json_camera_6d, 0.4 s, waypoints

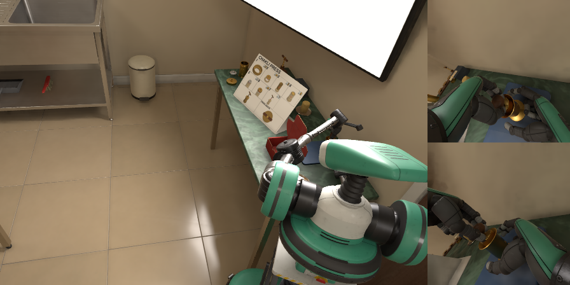R 616 13 1684, -46 -49 74, 89 -25 39, 70, tips 15 5 124, 24 90 126, 6 89 125, -10 40 66, -22 39 60. L 621 -30 1651, -9 72 69, -47 58 -67, 12, tips 15 -32 124, 24 -60 125, 7 -60 124, -11 -43 56, -22 -42 51. Base. Camera 1920, 10 -72 -68
{"right": {"position": [0.616, 0.013, 1.684], "rotation": [0.008, -0.835, -0.550, 0.887, -0.249, 0.390], "gripper": 0.070, "thumb": [0.015, 0.005, 0.124], "index": [0.024, 0.090, 0.126], "middle": [0.006, 0.089, 0.125], "ring": [-0.010, 0.040, 0.066], "little": [-0.022, 0.039, 0.060]}, "left": {"position": [0.621, -0.030, 1.651], "rotation": [0.881, 0.380, -0.283, -0.466, 0.581, -0.667], "gripper": 0.012, "thumb": [0.015, -0.032, 0.124], "index": [0.024, -0.060, 0.125], "middle": [0.007, -0.060, 0.124], "ring": [-0.011, -0.043, 0.056], "little": [-0.022, -0.042, 0.051]}, "base": [0.000, 0.000, 0.000]}

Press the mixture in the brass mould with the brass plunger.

{"right": {"position": [0.616, 0.013, 1.685], "rotation": [0.008, -0.836, -0.549, 0.887, -0.248, 0.390], "gripper": 0.057, "thumb": [0.015, 0.012, 0.124], "index": [0.023, 0.084, 0.126], "middle": [0.006, 0.082, 0.125], "ring": [-0.010, 0.040, 0.067], "little": [-0.021, 0.039, 0.060]}, "left": {"position": [0.618, -0.020, 1.660], "rotation": [0.881, 0.380, -0.283, -0.464, 0.576, -0.673], "gripper": 0.000, "thumb": [0.019, -0.054, 0.116], "index": [0.022, -0.048, 0.121], "middle": [0.006, -0.053, 0.121], "ring": [-0.011, -0.043, 0.056], "little": [-0.022, -0.042, 0.051]}, "base": [0.000, 0.000, 0.000]}
